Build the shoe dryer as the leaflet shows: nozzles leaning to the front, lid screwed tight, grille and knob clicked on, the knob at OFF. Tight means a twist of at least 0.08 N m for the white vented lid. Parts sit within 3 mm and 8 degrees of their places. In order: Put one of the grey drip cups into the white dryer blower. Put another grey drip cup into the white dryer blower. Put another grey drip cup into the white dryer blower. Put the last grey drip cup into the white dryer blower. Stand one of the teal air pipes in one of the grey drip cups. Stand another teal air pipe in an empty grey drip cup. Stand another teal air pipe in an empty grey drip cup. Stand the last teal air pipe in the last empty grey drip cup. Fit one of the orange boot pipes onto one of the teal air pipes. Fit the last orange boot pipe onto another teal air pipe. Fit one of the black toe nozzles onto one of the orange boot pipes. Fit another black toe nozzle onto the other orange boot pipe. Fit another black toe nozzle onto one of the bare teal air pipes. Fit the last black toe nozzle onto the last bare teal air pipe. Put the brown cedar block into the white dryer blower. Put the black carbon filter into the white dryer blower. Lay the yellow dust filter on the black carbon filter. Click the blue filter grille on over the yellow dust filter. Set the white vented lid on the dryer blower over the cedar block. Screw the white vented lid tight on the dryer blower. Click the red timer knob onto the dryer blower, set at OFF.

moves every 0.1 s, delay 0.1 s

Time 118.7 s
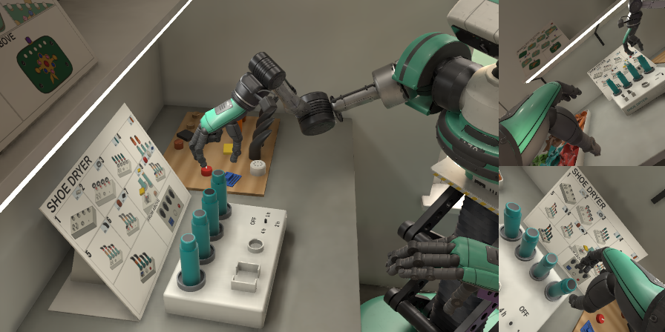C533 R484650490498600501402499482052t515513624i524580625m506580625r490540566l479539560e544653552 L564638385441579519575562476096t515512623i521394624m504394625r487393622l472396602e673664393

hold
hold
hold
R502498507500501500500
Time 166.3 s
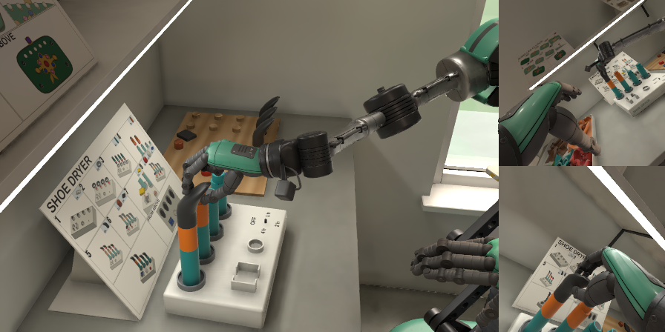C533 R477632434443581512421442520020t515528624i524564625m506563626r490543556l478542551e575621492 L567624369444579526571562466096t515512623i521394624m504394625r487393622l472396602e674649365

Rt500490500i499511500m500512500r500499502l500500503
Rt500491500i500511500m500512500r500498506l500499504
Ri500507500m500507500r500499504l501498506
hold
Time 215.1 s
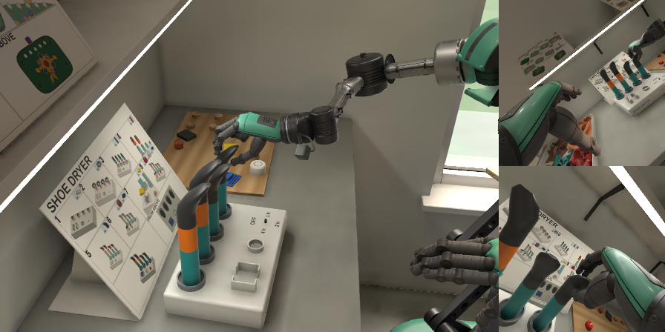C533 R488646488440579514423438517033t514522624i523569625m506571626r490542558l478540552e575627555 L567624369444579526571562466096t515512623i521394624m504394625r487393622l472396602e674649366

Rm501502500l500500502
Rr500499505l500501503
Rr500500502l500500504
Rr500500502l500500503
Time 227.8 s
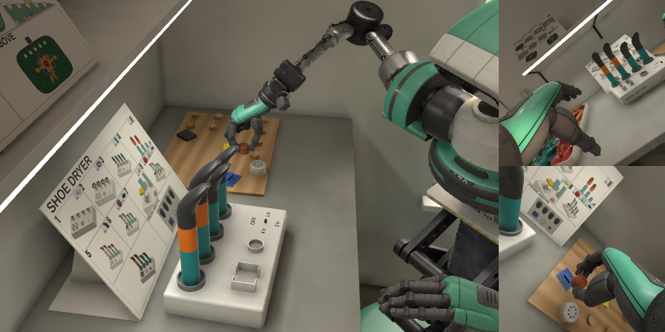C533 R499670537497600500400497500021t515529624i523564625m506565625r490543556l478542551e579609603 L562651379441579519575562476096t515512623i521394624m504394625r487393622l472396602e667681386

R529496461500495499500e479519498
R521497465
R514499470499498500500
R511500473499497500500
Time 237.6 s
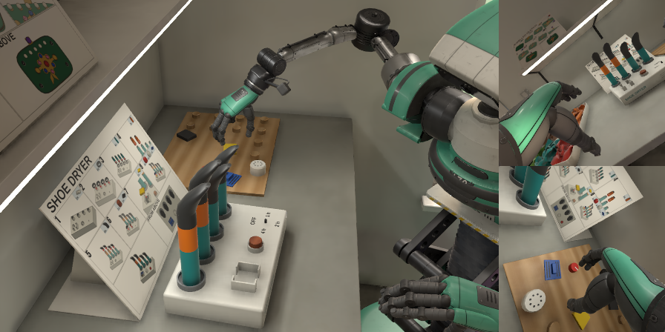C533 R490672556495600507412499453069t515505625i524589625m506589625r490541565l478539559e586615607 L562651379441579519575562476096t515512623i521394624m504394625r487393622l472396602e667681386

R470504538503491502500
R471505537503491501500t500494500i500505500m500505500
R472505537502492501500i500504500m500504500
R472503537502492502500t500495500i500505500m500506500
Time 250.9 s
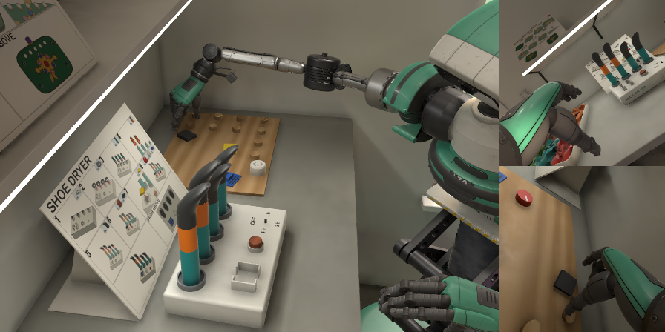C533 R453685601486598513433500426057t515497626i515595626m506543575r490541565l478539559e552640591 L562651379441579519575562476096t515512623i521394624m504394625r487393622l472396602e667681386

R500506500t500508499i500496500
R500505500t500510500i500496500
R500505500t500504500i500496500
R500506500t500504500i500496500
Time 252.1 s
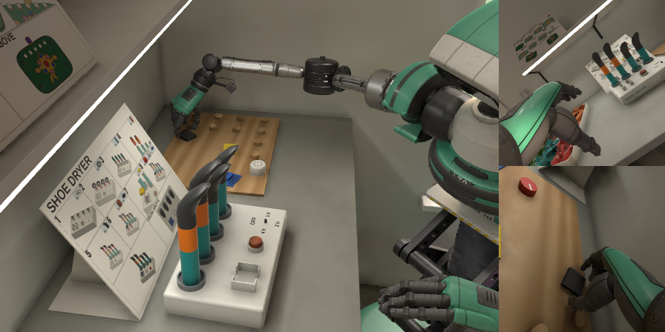C533 R452693601486598513433500426036t515511625i515581626m506543574r490541565l478539559e551643590 L562651379441579519575562476096t515512623i521394624m504394625r487393622l472396602e667681386

R500504501t500499500i500503500m500500501l500500501
R500504501
R500504500i500503500
hold
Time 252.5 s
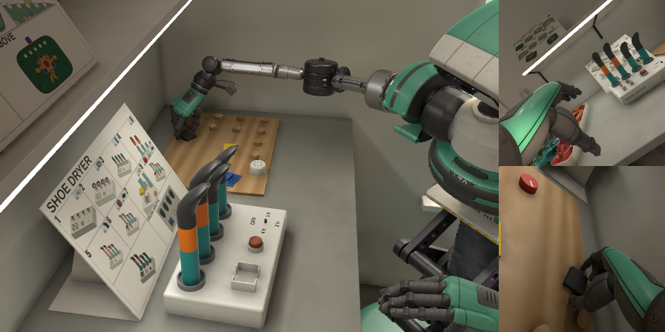C533 R452695601486598513433500426036t515512624i515582625m506543574r490541566l479539560e551643589 L562651379441579519575562476096t515512623i521394624m504394625r487393622l472396602e667681386

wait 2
Rt500502500i500499500
R501500500t500506500i500494500m500500498r500500498l500500499
Rt501511499i501490499m500500497r500500497l501500497
Rt501512499i501488499m500500497r500500497
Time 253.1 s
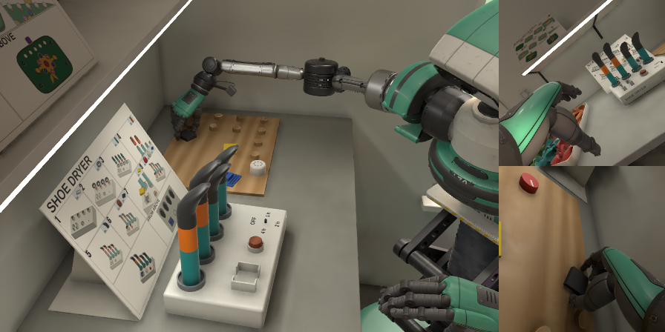C533 R452695601486598513433500426031t515515625i515579625m506543573r490541565l478539559e551644590 L562651379441579519575562476096t515512623i521394624m504394625r487393622l472396602e667681386

Rt501511498i501489498m500500497r500500497l501501497
Rt500510499i501491499m500500497r500500497l501500497
Ri501490499m500500497r500500497
Rm500500497r500500497l500500498
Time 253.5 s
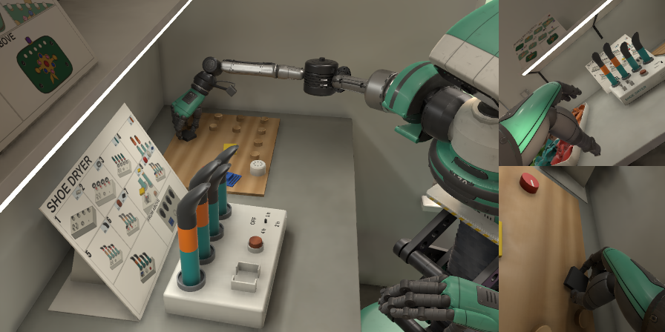C533 R452695601486598513433500426021t516522624i516573625m506543569r490541561l479539555e552644590 L562651379441579519575562476096t515512623i521394624m504394625r487393622l472396602e667681386

Rt500510498i500489498m500500497r500500497l500500498
Rt500511498i500488498m500500497l500500498
Ri501488498m500500497r500501497l500501498
hold
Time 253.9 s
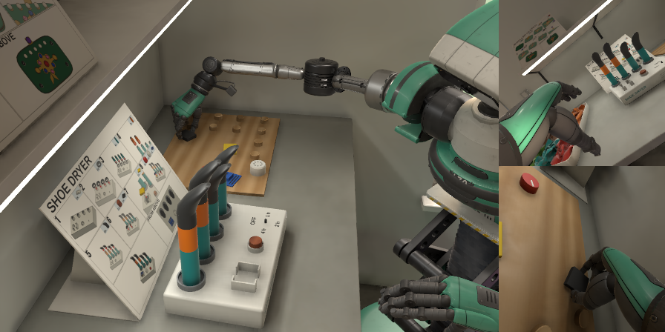C533 R452695601486598513433500426021t515522624i515572625m506543566r490540558l479539553e552644590 L562651379441579519575562476096t515512623i521394624m504394625r487393622l472396602e667681386

R500499500m500501498
R500497500
R500493499r499501499l500501499
R500485500
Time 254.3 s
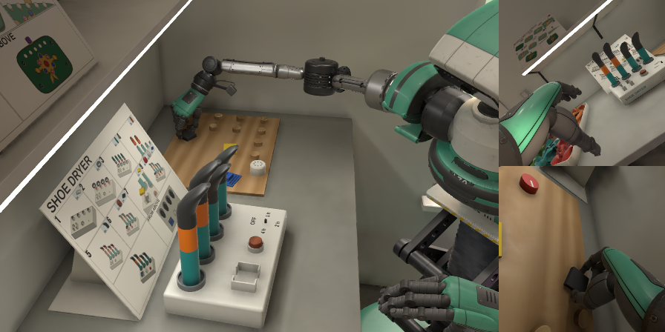C533 R452695601486598513433500426021t515522624i515572625m506544563r490541557l479540552e552643590 L562651379441579519575562476096t515512623i521394624m504394625r487393622l472396602e667681386

R501479500
R504472496
R507469492500502500500
R515473483500505500500
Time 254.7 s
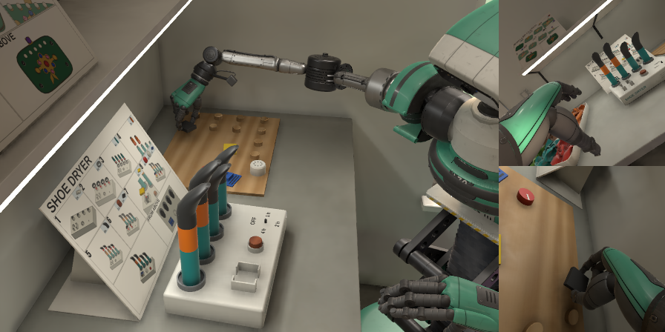C533 R453685599486598513433500426021t515522624i515572625m506544563r490542556l478541551e553641591 L562651379441579519575562476096t515512623i521394624m504394625r487393622l472396602e667681386

R523482473500507500500
R529491466499508500500e538472526
R530495465499509500500
R530496464499509500500
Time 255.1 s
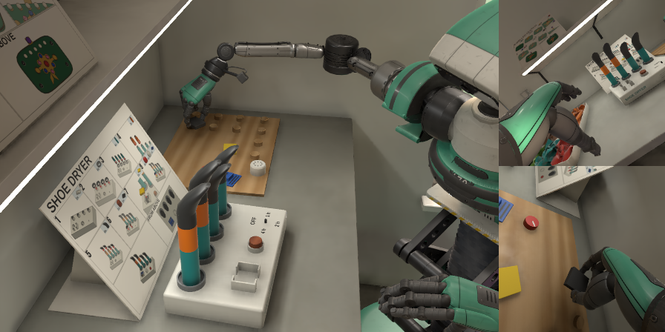C533 R463678588487598515425500433021t515522624i515572625m506544563r490542556l478541551e566631602 L562651379441579519575562476096t515512623i521394624m504394625r487393622l472396602e667681386

R530495464499508499500
R530494464499508500500
R530494465499509500500
R531493465499509500500
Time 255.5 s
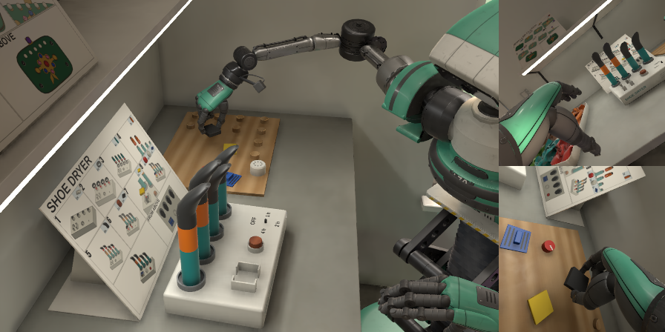C533 R475676573489598516418500443021t515522624i515572625m506544563r490542556l478541551e577622606 L562651379441579519575562476096t515512623i521394624m504394625r487393622l472396602e667681386

R530493465499509499500
R529494464500509499500e508492501
R528495464500509499500
R528494464500508500500
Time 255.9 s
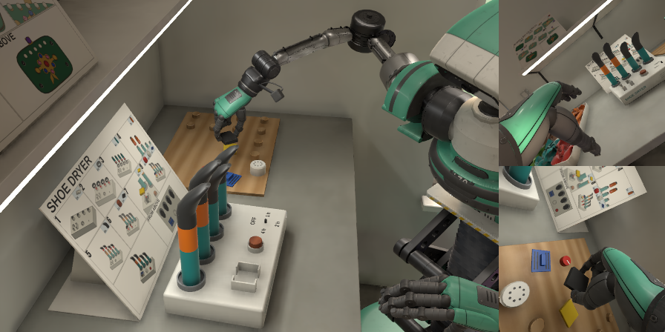C533 R488674558491598517411500455021t515522624i515572625m506544563r490542556l478541551e583616606 L562651379441579519575562476096t515512623i521394624m504394625r487393622l472396602e667681386

R529494464500508500500
R528494463499509500500
R527495463499509499500
R526496464500509499500
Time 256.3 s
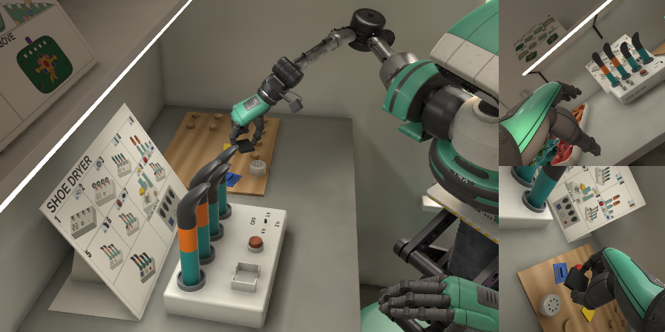C533 R499671542493598518406499466021t515522624i515572625m506544563r490542556l478541551e583615606 L562651379441579519575562476096t515512623i521394624m504394625r487393622l472396602e667681386

R527496465500509499500
R526496463500508499500
R523495461500508500500
R519496459500508500500
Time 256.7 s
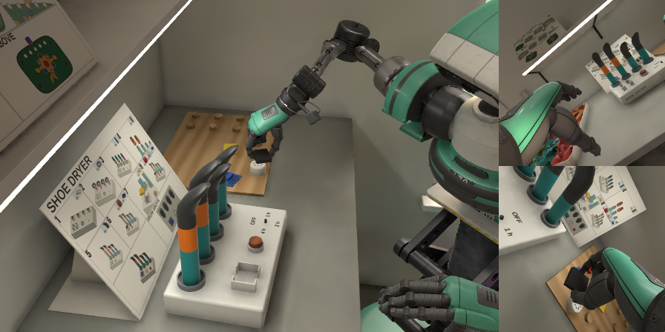C533 R510669527496598519402500478021t515522624i515572625m506544563r490542556l478541551e572622603 L562651379441579519575562476096t515512623i521394624m504394625r487393622l472396602e667681386

R516497458500508499500e442573452
R511499458500507499500e449559443
R506499457501506500500e459529445
R502499456501506500500e466497452
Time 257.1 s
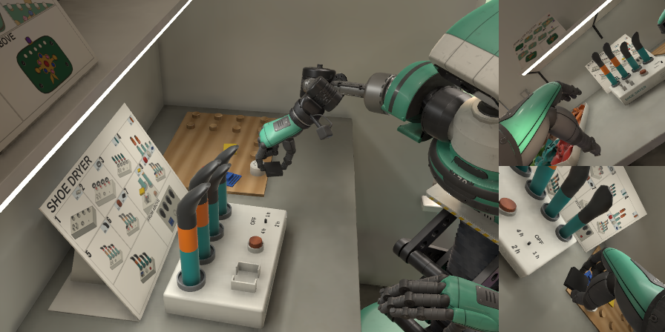C533 R516669509498598518401500490021t515522624i515572625m506544563r490542556l478541551e549648587 L562651379441579519575562476096t515512623i521394624m504394625r487393622l472396602e667681386

R499498456501506500500e472477457
R496500456500505500500e476475458
R494501455500505500500e481479457
R493502455500505500500e485485455
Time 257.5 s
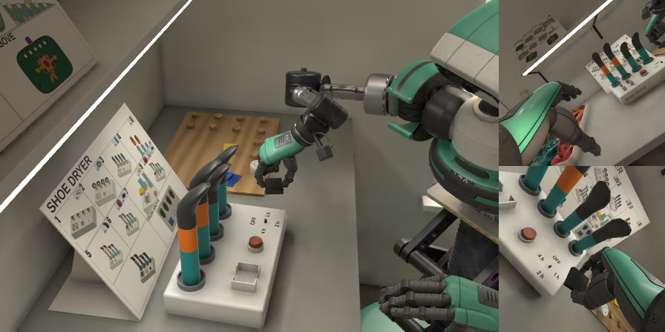C533 R515668491499598519400500498021t515522624i515572625m506544563r490542556l478541551e537642567 L562651379441579519575562476096t515512623i521394624m504394625r487393622l472396602e667681386

R493501455499504500500e489485456
R493502456499504500500e492482457
R492500455499505500500e496476456
R492500455499505500500e500472456
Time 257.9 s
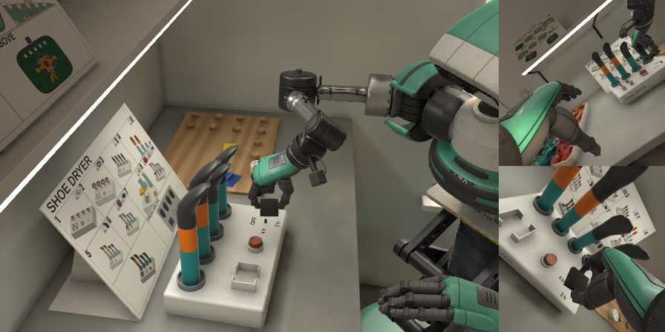C533 R511669472501598519400500505021t515522624i515572625m506544563r490542556l478541551e531635548 L562651379441579519575562476096t515512623i521394624m504394625r487393622l472396602e667681386

R494501456499504500500e504471456
R493502457499504500500e507476456
R492501457499505501500e510486455
R492502458499505501500
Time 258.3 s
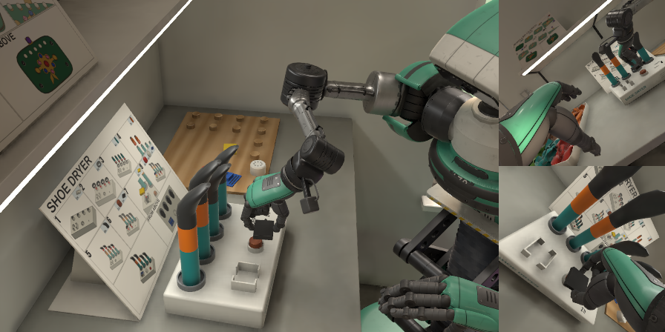C533 R507669453503598519401500512021t515522624i515572625m506544563r490542556l478541551e532624529 L562651379441579519575562476096t515512623i521394624m504394625r487393622l472396602e667681386

R492502459499504500500
R491507466499503500500
R489510474499502500500
R488513485500501500500
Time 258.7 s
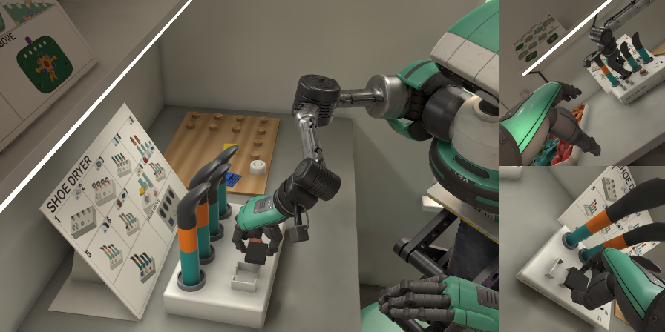C533 R503671437504598519402500519021t515522624i515572625m506544563r490542556l478541551e537624510 L562651379441579519575562476096t515512623i521394624m504394625r487393622l472396602e667681387

R488514494
R491512500
R495508501t502511498m500501499r500501500
R498504501
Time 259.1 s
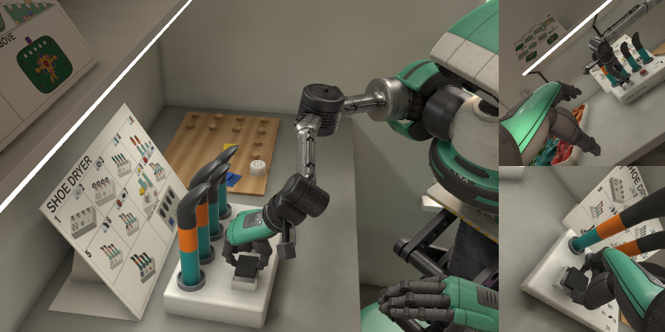C533 R499676435504598519402500519021t515522624i515572625m506544563r490542556l478541551e540627505 L562651379441579519575562476096t515512623i521394624m504394625r487393622l472396602e667681387

hold
R500500500
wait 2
R501500500499500500500
R501501500
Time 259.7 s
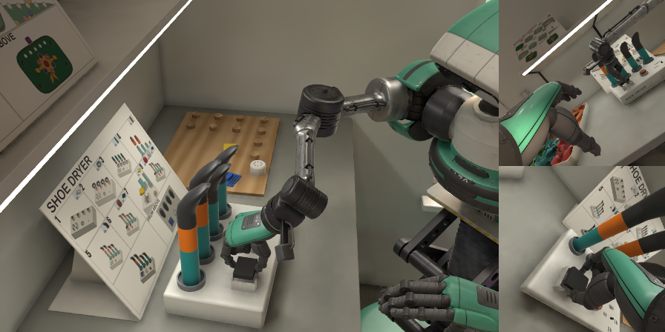C533 R499676435504598519402500519022t516522624i515572625m506545562r490543556l478541551e539628505 L562651379441579519575562476096t515512623i521394624m504394625r487393622l472396602e667681387

R501502500
R501503500500501500500
R501503500
R500503500
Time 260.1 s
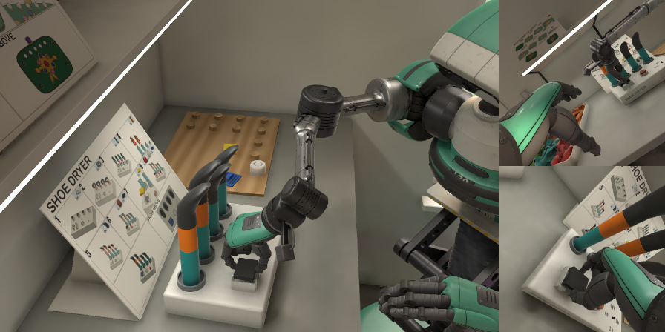C533 R499677435504598518402500520022t516522624i515572625m506545562r490543556l478541551e539628505 L562651379441579519575562476096t515512623i521394624m504394625r487393622l472396602e667681387

R500504500t500512498
R500505500
R500506500
R501506500
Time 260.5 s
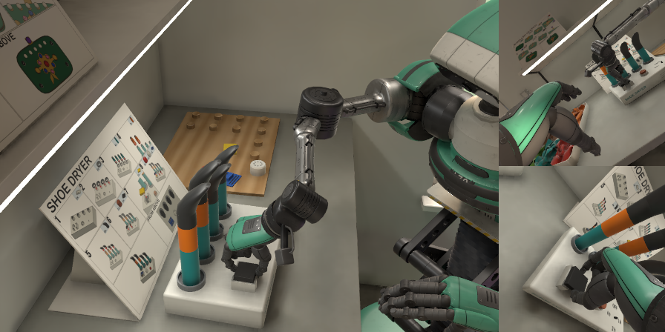C533 R499679435504598518402500520022t516522624i515572625m506545562r490543556l478541551e539629505 L562651379441579519575562476096t515512623i521394624m504394625r487393622l472396602e667681387

R501506500
R500506501t500512497i501488497
R500505501
R500499500
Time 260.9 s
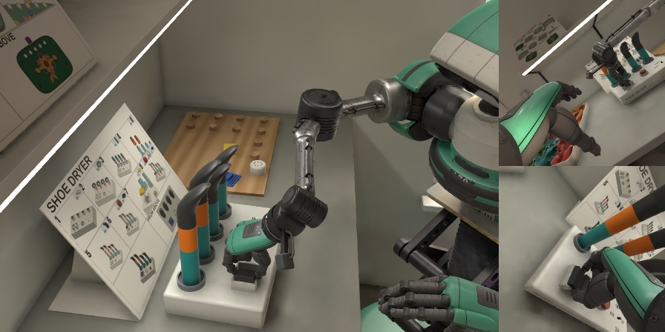C533 R499682435504598518402500520017t515525624i515569625m506545562r490543556l478541551e539630505 L562651379441579519575562476096t515512623i521394624m504394625r487393622l472396602e667681387

R500499500
hold
hold
hold
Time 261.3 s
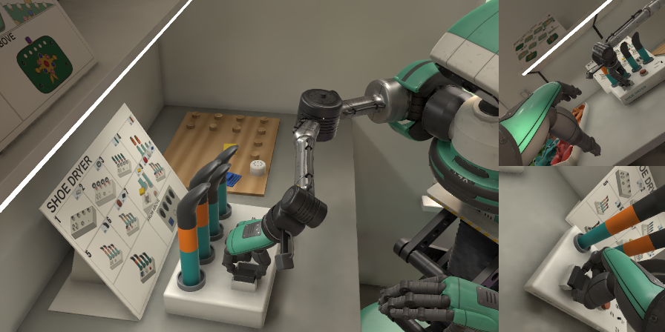C533 R499682434504598518402500520017t515525624i515568625m506545562r490543556l478541551e539630505 L562651379441579519575562476096t515512623i521394624m504394625r487393622l472396602e667681387

hold
hold
R500500501
R501499502
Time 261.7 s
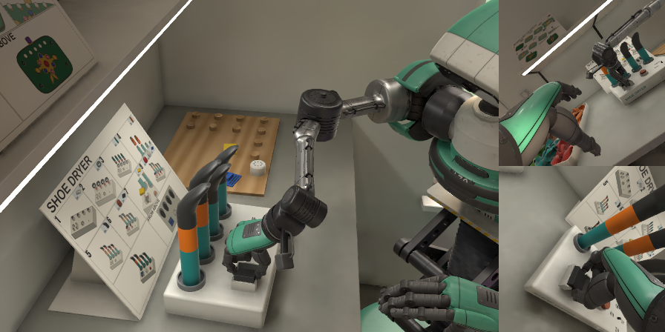C533 R499682435504598518402500520017t515525624i515568625m506545562r490543556l478541551e539630505 L562651379441579519575562476096t515512623i521394624m504394625r487393622l472396602e667681387

R501499502501500500500
R500500501503500500500
R500500500505500499500
R500500499508500498500
